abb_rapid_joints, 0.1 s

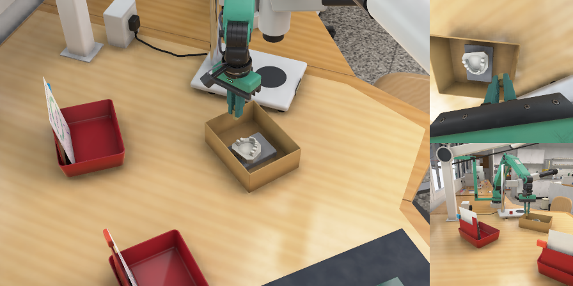R joints -16 36 86 54 34, 522 148 989, 7 2 -100, -30 -95 -4, 10. Camera 1513 496 2024, -62 -25 -74, -36 93 -1
MoveAbsJ [-15.9,36.4,86.0,53.7,33.7], vmax, fine, tool0;
g_MoveTo 10.1;

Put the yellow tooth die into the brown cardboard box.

MoveAbsJ [-15.9,37.6,85.9,52.5,33.8], vmax, fine, tool0;
g_MoveTo 7.6;
